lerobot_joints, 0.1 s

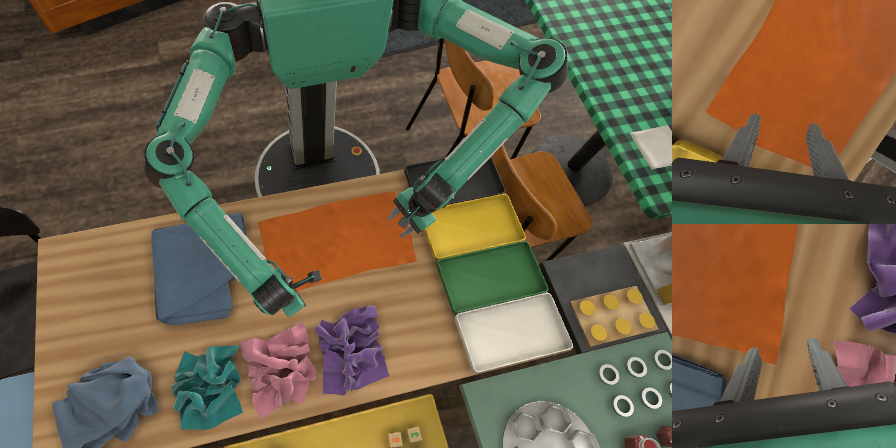R joints 91 30 -110 62 -62 80 -84, 695 -231 114, -25 20 -95, 91 37 -16, 50. L joints 105 30 -127 100 -66 46 -13, 574 103 111, -6 -29 -96, -91 -37 17, 50. Torso joints 657. Base. Camera 1035 -239 1293, -39 13 -91, 25 97 3
{"right_j1.pos": 91.4, "right_j2.pos": 30.3, "right_j3.pos": -110.4, "right_j4.pos": 62.4, "right_j5.pos": -61.8, "right_j6.pos": 80.2, "right_j7.pos": -84.4, "right_grip.pos": 45, "left_j1.pos": 105.3, "left_j2.pos": 30.2, "left_j3.pos": -127.4, "left_j4.pos": 99.7, "left_j5.pos": -65.9, "left_j6.pos": 46.3, "left_j7.pos": -13.2, "left_grip.pos": 45, "t1.pos": 657.3, "forward.pos": 0.0, "left.pos": 0.0, "turn_left.pos": 0.0}

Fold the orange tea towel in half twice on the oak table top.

{"right_j1.pos": 91.1, "right_j2.pos": 27.8, "right_j3.pos": -109.8, "right_j4.pos": 60.5, "right_j5.pos": -63.0, "right_j6.pos": 80.8, "right_j7.pos": -91.6, "right_grip.pos": 45, "left_j1.pos": 106.4, "left_j2.pos": 30.6, "left_j3.pos": -127.2, "left_j4.pos": 108.1, "left_j5.pos": -77.9, "left_j6.pos": 43.1, "left_j7.pos": 8.3, "left_grip.pos": 45, "t1.pos": 656.2, "forward.pos": -0.1, "left.pos": 0.1, "turn_left.pos": 0.0}
